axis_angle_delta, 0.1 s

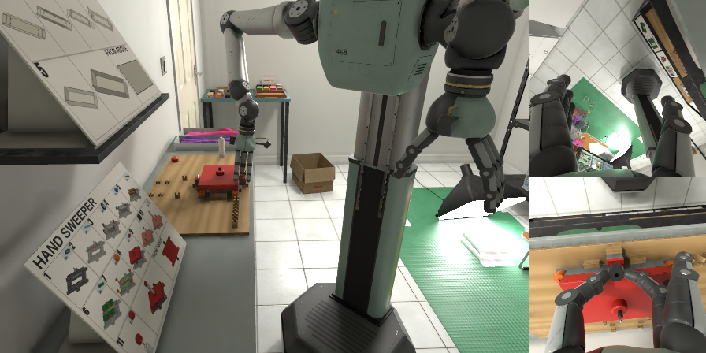R 208 -403 876, 13 -4 -99, 69 73 6, 19, tips 0 -21 144, 23 86 142, 0 16 146, -23 78 145. L 455 359 1158, 0 0 -100, 0 -100 0, 126, tips 0 76 145, 23 -74 147, 0 -74 147, -23 -74 147. Base. Camera 1032 502 1400, -66 -63 -41, -69 72 0

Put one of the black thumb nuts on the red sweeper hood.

right position: 0.1 0.1 -0.3; gripper: 0.4; thumb: 0.0 1.0 -0.4; index: 0.0 0.3 -0.2; middle: 0.0 -1.6 -0.6; ring: 0.0 0.0 0.0
left position: 0.0 0.0 0.0
base: 0.0 0.0 0.0
